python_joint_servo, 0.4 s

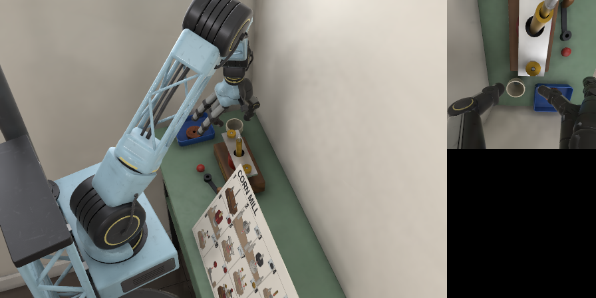R joints -8 38 30 113 -30 36 -110, 574 315 129, 0 1 -100, -98 22 0, 67, tips 0 -46 176, 30 119 162, 0 44 178, -30 121 160. Torso joints 543. Camera -53 -772 1482, 30 56 -77, 88 -48 -1
arm.servo_j([-0.139, 0.665, 0.516, 1.972, -0.530, 0.637, -1.924])
arm.gripper.move(0.067)
arm.move_thumb(0.000, -0.046, 0.176)
arm.move_index(0.030, 0.119, 0.162)
arm.move_middle(0.000, 0.044, 0.178)
arm.move_ring(-0.030, 0.121, 0.160)
torso.move(0.543)

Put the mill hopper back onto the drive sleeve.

arm.servo_j([-0.212, 0.777, 0.477, 1.873, -0.580, 0.625, -1.899])
arm.gripper.move(0.071)
arm.move_thumb(0.000, -0.048, 0.175)
arm.move_index(0.030, 0.125, 0.157)
arm.move_middle(0.000, 0.046, 0.178)
arm.move_ring(-0.030, 0.124, 0.157)
